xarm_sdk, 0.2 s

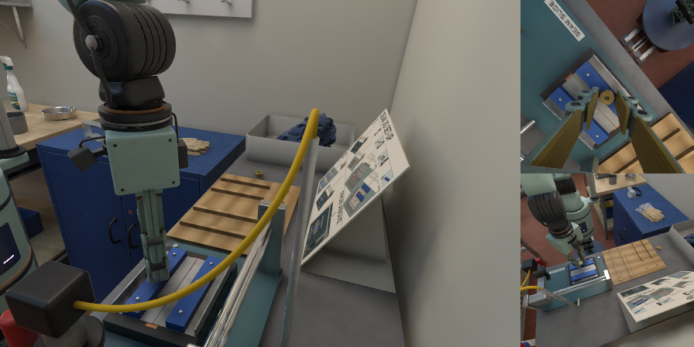R 638 -39 76, 0 0 -100, -66 75 0, 34. Camera 899 -373 439, -23 87 -44, 96 28 5
arm.set_servo_cartesian([637.7, -38.6, 75.9, 179.9, 0.0, -138.9])
arm.set_gripper_position(165)

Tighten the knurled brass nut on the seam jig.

arm.set_servo_cartesian([638.1, -39.9, 75.9, 179.9, 0.0, -118.9])
